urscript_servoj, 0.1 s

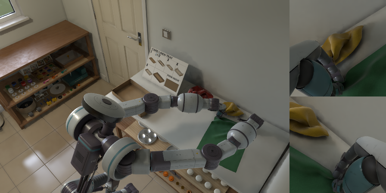R joints 119 45 -89 43 101 -49 -19, 1004 -533 819, 1 0 -100, 98 21 0, 0, tips 22 52 150, 30 71 153, 6 70 152. L joints 119 -19 -90 32 52 -68 65, 958 -304 819, 0 0 -100, -99 -11 0, 0, tips 22 -52 151, 30 -69 153, 6 -69 153. Torso joints 306. Base. Camera -260 -816 2293, 47 53 -71, 71 -70 -6
servoj([2.0843, 0.7837, -1.5565, 0.7437, 1.7588, -0.8584, -0.3272]) # right
rq_move(255) # right
set_thumb([0.022, 0.052, 0.150]) # right
set_index([0.030, 0.071, 0.153]) # right
set_middle([0.006, 0.070, 0.152]) # right
servoj([2.0826, -0.3274, -1.5653, 0.5554, 0.9149, -1.1827, 1.1273]) # left
rq_move(255) # left
set_thumb([0.022, -0.052, 0.151]) # left
set_index([0.030, -0.069, 0.153]) # left
set_middle([0.006, -0.069, 0.153]) # left
set_torso([0.306])
set_base([0.000, 0.000, 0.0000])

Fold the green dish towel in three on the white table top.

servoj([2.0891, 0.7903, -1.5566, 0.7532, 1.7549, -0.8645, -0.3222]) # right
rq_move(254) # right
set_thumb([0.022, 0.057, 0.148]) # right
set_index([0.030, 0.065, 0.151]) # right
set_middle([0.006, 0.069, 0.152]) # right
servoj([2.0867, -0.3259, -1.5623, 0.5616, 0.9159, -1.1906, 1.1274]) # left
set_thumb([0.023, -0.060, 0.148]) # left
set_index([0.029, -0.061, 0.150]) # left
set_middle([0.006, -0.067, 0.153]) # left
set_base([0.000, 0.000, 0.0002])
